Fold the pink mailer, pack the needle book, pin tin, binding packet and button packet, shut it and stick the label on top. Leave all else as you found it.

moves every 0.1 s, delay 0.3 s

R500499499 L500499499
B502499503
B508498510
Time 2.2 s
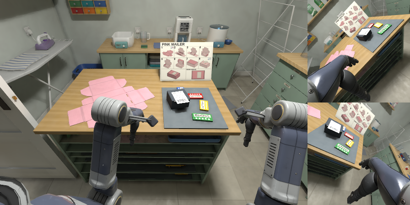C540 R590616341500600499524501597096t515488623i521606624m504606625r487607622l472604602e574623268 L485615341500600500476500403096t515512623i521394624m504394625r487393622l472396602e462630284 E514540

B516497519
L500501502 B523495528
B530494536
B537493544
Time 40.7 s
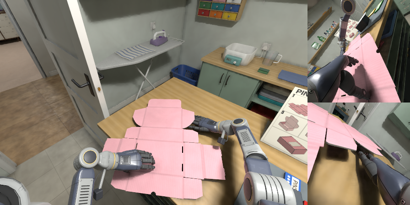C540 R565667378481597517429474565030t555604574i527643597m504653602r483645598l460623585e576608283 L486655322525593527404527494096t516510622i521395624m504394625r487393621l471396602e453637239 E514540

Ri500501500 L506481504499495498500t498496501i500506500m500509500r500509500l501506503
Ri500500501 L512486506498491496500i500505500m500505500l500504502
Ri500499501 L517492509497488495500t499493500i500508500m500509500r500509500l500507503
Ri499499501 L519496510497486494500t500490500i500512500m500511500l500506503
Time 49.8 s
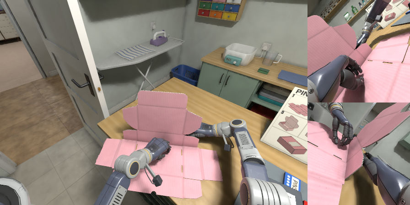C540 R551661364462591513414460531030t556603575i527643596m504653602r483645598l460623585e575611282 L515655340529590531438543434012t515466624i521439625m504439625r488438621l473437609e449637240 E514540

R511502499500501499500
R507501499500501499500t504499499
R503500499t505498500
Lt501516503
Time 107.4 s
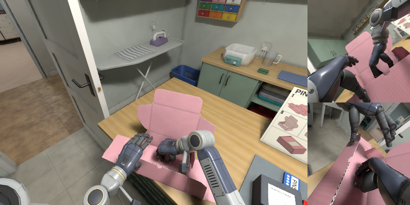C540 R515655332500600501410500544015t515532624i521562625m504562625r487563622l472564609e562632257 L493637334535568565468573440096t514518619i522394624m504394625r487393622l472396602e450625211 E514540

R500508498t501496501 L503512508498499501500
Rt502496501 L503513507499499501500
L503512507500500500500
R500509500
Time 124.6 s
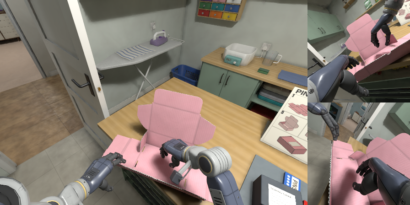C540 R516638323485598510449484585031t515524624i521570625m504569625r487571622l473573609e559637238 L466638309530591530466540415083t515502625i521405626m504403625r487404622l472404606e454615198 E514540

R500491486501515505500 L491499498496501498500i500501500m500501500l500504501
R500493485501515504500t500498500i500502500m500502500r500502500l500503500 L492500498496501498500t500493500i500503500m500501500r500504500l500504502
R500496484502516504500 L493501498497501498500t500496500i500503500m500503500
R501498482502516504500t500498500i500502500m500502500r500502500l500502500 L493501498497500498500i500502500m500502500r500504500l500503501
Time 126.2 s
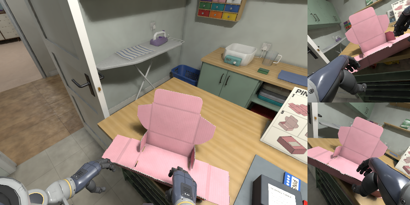C540 R515640300479592533534475591037t515522624i521573625m504574625r487572622l472575609e561634203 L457647308539591516466531411053t515485625i521418625m504416625r487418622l473417609e452622207 E514540

R499508503t500496501i500500501m500497500 L500502500t500502500i500499500m500502500
Rt500506499i500497500m500499500 Li500499500
Rt499495501i500502500 Li500499500
Ri500501500m500500501
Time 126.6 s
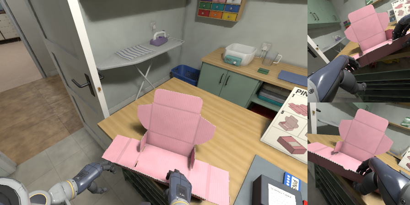C540 R514647303480592533534475590025t516529623i521568625m504570625r487570622l472573609e561633202 L457649308539591516466530411050t515484625i521420625m504418625r487419622l473417609e452622207 E514540

R500500499 Li500501500
hold
hold
hold
R500500500t500504501i500495500m500494500r500495500l500495500
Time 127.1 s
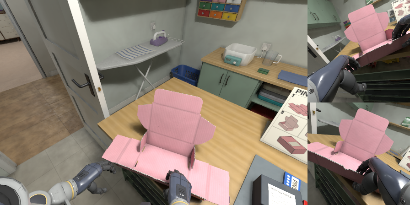C540 R514647303479592533534475590031t515524624i521570625m504570626r487570622l472573609e561633202 L457649308539591516466530411052t515486625i521420625m504419625r487419622l473417609e452622207 E514540

L501500500
Rt500505500i500495500m500494500r500494500l500495500
Rt500506500i500495500m500494500r500494500l500495500
Rt500506500i500495500m500494500r500494500l500495500
Rt500505500i500495500m500494500r500494500l500494500
Rt500506500i500494500m500494500r500494500l500494500
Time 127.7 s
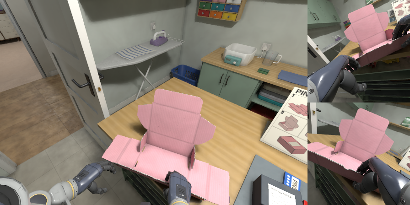C540 R514647303479592533534475590021t515529625i521565625m504564626r487564622l472568609e561634202 L457649308539591516466530411052t515486625i521420625m504419625r487419622l473417609e452622207 E514540

Rt500506500i500494500m500494500r500494500l500494500
Rt500506500i500494500m500494500r500494500l500494500
Rt500506499i500494499m500495499r501495500l500494500
Rt500503499i500499500m500498499r501494500l500493500
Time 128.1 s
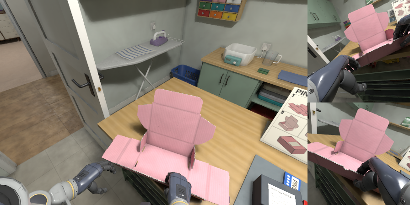C540 R514647303479592533534475590007t515535625i521558626m504556626r487557622l472560609e561634203 L457649308539591516466531411052t515486625i521420625m504419625r487419622l473417609e452622207 E514540

Rt502517493i500493497m500495497r501496498
Rt504530486i499487494m501492495r501495497
Rt505537480i499483491m501490494r501493497l501497499
Rt505535481r501495498
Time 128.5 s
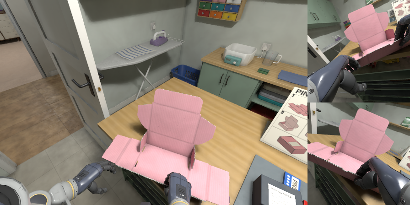C540 R514647303479592533534475590001t515537625i521553625m504553626r487552623l472553610e561634203 L457649308539591516466531411052t515486625i521420625m504419625r487419622l473417609e452622207 E514540

Rm500490495
R500501499i502483492r501495498
R500503499t504534482
R500506499499500501500
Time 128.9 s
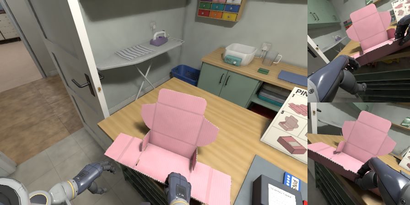C540 R514647303480592533534475591000t515540624i517552624m505552625r488551622l472550609e561634202 L457649308539591516466530411052t515486625i521420625m504419625r487419622l473417609e452622207 E514540

R501507501496500502500
R501507503493501502500
R502506505491501503500
R503506506490501504500 L500500501499500500500
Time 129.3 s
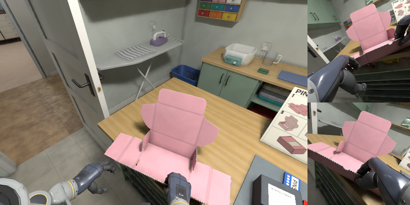C540 R513647303478592533534475591000t516540624i520552624m504552625r488551622l473550609e560634203 L457649308539591516466531411052t515486625i521420625m504419625r487419622l473417609e452622207 E514540

R503507506490501503500
R502507505490500503500l499499500
R501507504492500503500
R501508503494501502500
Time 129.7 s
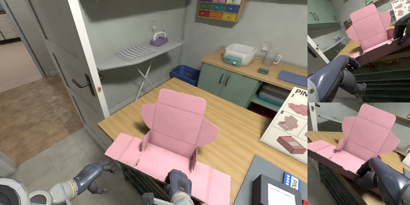C540 R514647305474594522535487593000t516540624i520552624m504552625r488551622l473550609e559636211 L457649308539591516466530411052t515486625i521420625m504419625r487419622l473417609e452622208 E514540

R500507502
hold
hold
L502499505500501500500
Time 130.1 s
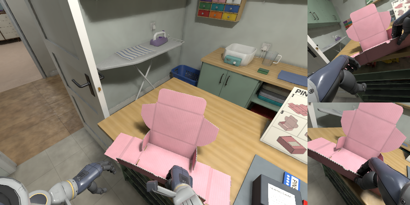C540 R515646306471595514535497594000t516540624i520552624m504552625r488551622l472549609e558637216 L457649308539591516466530411052t515486625i521420625m504419625r487419622l473417609e451622207 E514540

R500507500 L504498510500502499500
L506498515499503499500
R500506500 L507497519499504498500
L508496521499504498500
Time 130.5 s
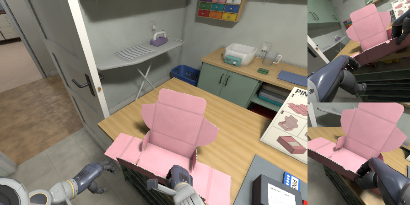C540 R515646306471595514535497594000t516540624i520552624m504552625r488551622l472549609e558637216 L458649310539591515465530411052t515486625i521420625m504419625r487419622l473417609e451624210 E514540

L509496521497503498500t500501500i500499500
Rt502534482i499484493m501491496r500495497l501499500 L511496521495503498500
L513496520494502498500t500503500i500497500m500497500r500498500l500498500
R499506500 L517496516492501497500m500496500
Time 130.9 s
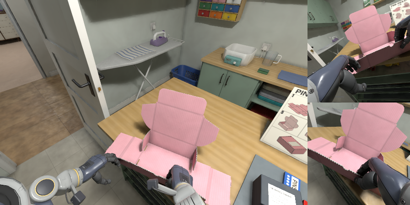C540 R515646306471595514535497594000t516540624i520552624m504552625r488551622l472549609e558637216 L461647318543590511461530413051t515486625i521420625m504420625r487419622l473417609e449631223 E514540

Ri493486493 L520497510491501497500t500504500i500496500m500495500r500496500l500496500
L521498504492501498500t500504500i500494500r500496500l500499501
L522498499493501499500t500502500m500499500r500498500l500499500
Ri497483491l501499499 L523498495494501501500i501495500
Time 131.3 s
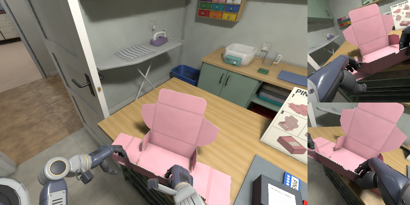C540 R515646306471595514536497593000t516540624i528552625m504551625r487551621l473549609e558637216 L468646325547589500460521411055t515489625i521419625m504417625r487417622l473415609e451636236 E514540

L523498492495500502500t500496500i501503500m500504500r500504500l500503500
L521499490497500501500t500490500i501510500m500505500r500510500l500505500
L518499490t500489500i500512500m500509500r500508500l500509500
L514500491t500489500i500498500m500512500r500512500l500511500
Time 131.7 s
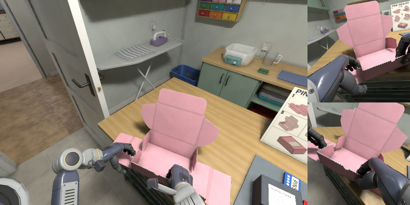C540 R515646306471595514535497594000t515541624i521553625m504552625r487551621l472550609e558637216 L478645324547588490459512410061t515491625i521414625m504415625r487415622l473414609e450636237 E514540

L511500492500500500500t500490500m500512500r500513500l500511500
L507500495t500490500m500512500r500513500l500511500
L504499498t500489500m500503500r500512499l500511500
Lt500497500i500501500r500497499l499501500
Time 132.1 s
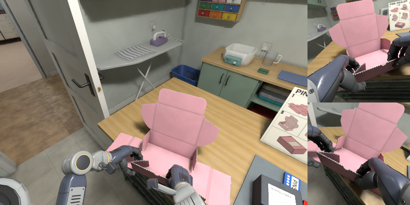C540 R515646306471595514535497594000t515540624i521553625m504552625r487551621l472550609e558637216 L485645320546588489459510410041t515479625i521421626m504427625r487427622l473425609e446635232 E514540

Lt500499499i500503500m500500499r500493500l500495500
Lt500497498i500506500m500502499l500493500
Lt501494497i500506500m500503499r500496500
Lt501492498i500507500m500506499r500499500l500499500
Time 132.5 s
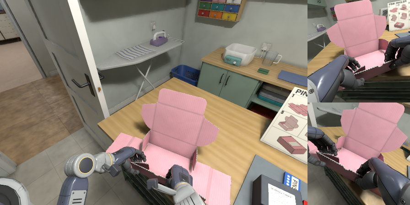C540 R515646306471595514535497594000t515540624i521553625m504552625r487551621l472550609e558637216 L486645319546588489459510409031t515470625i521417626m504431626r487436621l472434609e446635232 E514540

Lt500494498i500505499r500502500l500502500
Lt500496499m500506499r500503500l500503500
Lt500497500i500503500m500505499r500504500l500504500
Lt500499500i500501500
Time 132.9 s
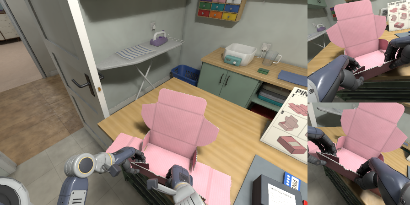C540 R515646306471595514535497594000t515540624i521553625m504552625r487551621l472550609e558637216 L486645319546588489459510410018t516463622i521426625m504434625r487430622l473429609e446635232 E514540

Lt500503501i500499500m500502499r500502500
Lm500502500r500502500l500502500
Li500499500m500503500
L500500499t500497500i500502500m500504499
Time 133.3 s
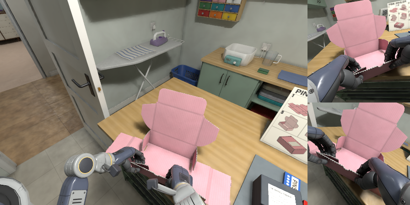C540 R515646306471595514535497594000t515540624i521553625m504552625r487551621l472550609e558637216 L486645319546588489459510410014t516461622i521428625m504437625r487434622l473432609e446635232 E514540

L499500498t500492498i500504499m500505498
L500500500t500491497i500504499
Lt500493498i500504500m500504499r500501500l500501500
hold
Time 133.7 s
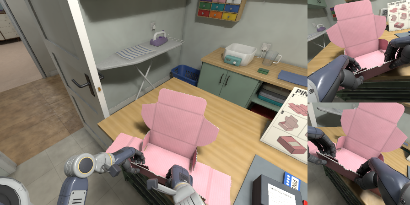C540 R515646306471595514535497594000t515540624i521553625m504552625r487551621l472550609e558637216 L486645318546588489459510410011t516460622i521429624m504438625r487436622l473434609e446635232 E514540

Lm501504499r500502500l500501500
Lt500495499i500502500m501504499r500502500l500502500
Lt500499500i500499500r500502500
L500500501t500496499i500501500m500504499
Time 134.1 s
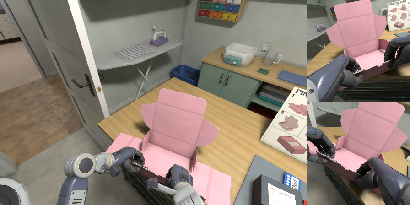C540 R515646306471595514535497594000t515541624i521553625m504552625r487551621l472550609e558637216 L486645319546588488459510410008t516459622i521432625m504440625r487437622l473435609e446635232 E514540

L499499502
L497499503t500497499i500501500m500502499
L495499504t500499500m500499500
L492499506t499500500i500498500m500498500r500499500l500499500
L487499508501500499500t499501499i500497500m500497500r500497500l500497500
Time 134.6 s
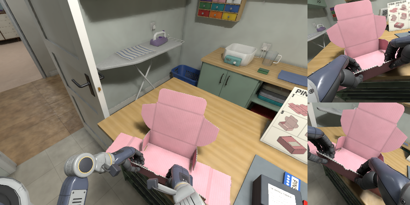C540 R515646306471595514535497594000t515541624i521553625m504552625r487551621l472550609e558637216 L486644319546588488458510410008t516460622i521433625m504441625r487439622l473436609e446635233 E514540

L483500509502500499500t499498499i500499500m500501500r500499500l500499500
L479502509504500499500t499499499i500499500m500499500r500498500l500498500
L476504506507500499500t499508500i500494500m500492500r500492500l500492500
L475505502510499501500t499522501i500484501m500486500r500486500l500485500
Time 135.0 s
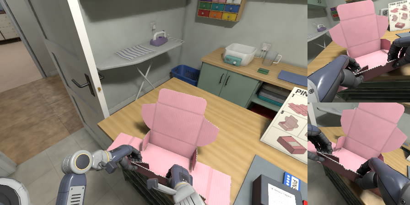C540 R515646306471595514535497594000t515541624i521553625m504552625r487551621l472550609e558637216 L482644322547588489459511410013t516463623i521431625m504438625r487437622l473435609e449636236 E514540

L475507499513499502500t499513501i500493500m500492500r500494500l500494500
L475510496515500502500t500515501i500489500m500489500r500491500l500491499
L475512494516501502500t500506501i500496500m500494500r500495500l500496500
L475512493516501501500t500514500i500487500m500487500r500487500l500487500
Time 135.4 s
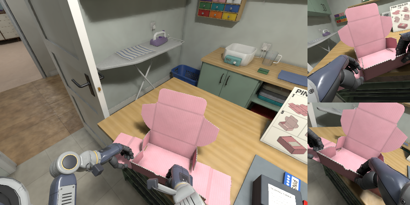C540 R515646306471595514535497594000t515541624i521553625m504552625r487551621l472550609e558637216 L471646324547588501459522412035t515475624i521421625m504429625r487427622l473424610e450635231 E514540

L475513493515501501500t500506500i500495500m500495500r500495500l500496500
L475515494515503500500t500512500i500489500m500489500r500489500l500491498
L477517495514505499500t500513500i500488500m500487500r500487500l500491497
L478519496513506498500t500512500i500491500l499491497
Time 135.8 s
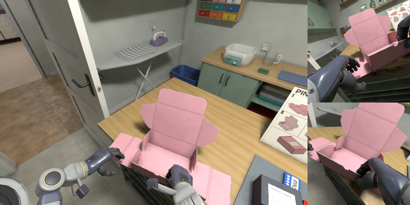C540 R515646306471595514535497594000t515541624i521553625m504552625r487551621l472550609e558637216 L460651323545587522458542420058t515487624i521411625m504418625r487418622l473413610e450631222 E514540

L478521497513507498500i500499500l499493498
Rt502533483l501498499 L478522497513508497500i500505500l499495498
L479522498513507497500i500504500
L483521501511506498500
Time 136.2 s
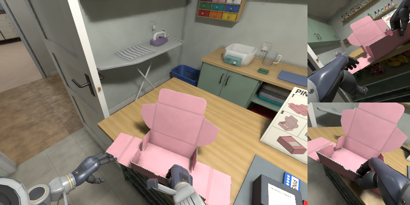C540 R515646306471595514535497594000t515541624i521553625m504552625r487551621l472550609e558637216 L448660321550578538453561436084t515501624i521400626m504404625r487404622l473407608e452634227 E514540

L488521504508506498500
L494519507506506497500e510501571
L497516509505506497500e494498544
L495515509504505498500e483498523
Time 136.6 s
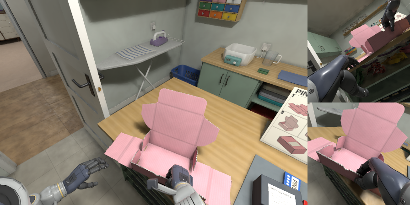C540 R515646306471595514535497594000t515540624i521553625m504552625r487551621l472549609e558637216 L440669322557568546451573453083t515502624i521404626m504404625r487404622l472403606e458638252 E514540

L497515511503504498500e481498517
L499515516503503498500e483496520
L504512521503502499500
L509507524
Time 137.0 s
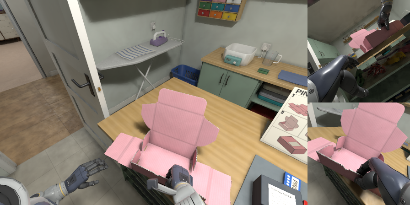C540 R515646306471595514535497594000t515540624i521553625m504552625r487551621l472549609e558637216 L439676326564561547452579463083t515502624i521404626m504404625r487404622l472403606e453637266 E514540

L511503521
L508501516
L505501510500500500500
hold
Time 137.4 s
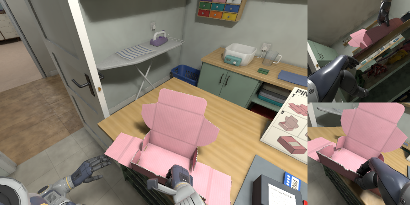C540 R515646306471595514535497594000t515540624i521553624m504552625r487551621l472549609e558637216 L442679334566559547452581466083t515502624i521404626m504404625r487404622l472403606e449635273 E514540

hold
hold
L500494501500502500500
L499488502500504500500
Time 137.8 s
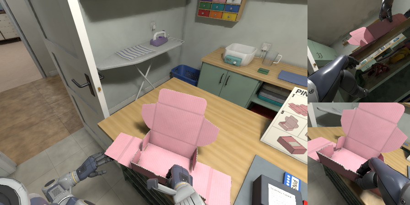C540 R515646306471595514535497594000t515540624i521553624m504552625r487551621l472549609e558637216 L443680338566559547452581466083t515502624i521404626m504404625r487404622l472403606e449635274 E514540

L498482504500507500500
L497477505500509500500
L497475505500510500500e490497505
L499474505500511501500e484499497
